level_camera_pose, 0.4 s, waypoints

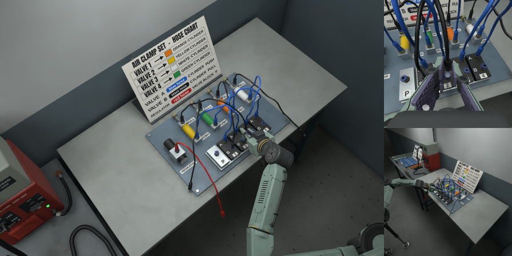R 154 1239 670, -32 62 72, 91 0 41, 13. Base. Camera 2236, -4 87 49, 100 5 0
R539810417468562572591500541013 B500500500

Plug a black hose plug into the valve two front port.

R538819419468561572591500541000
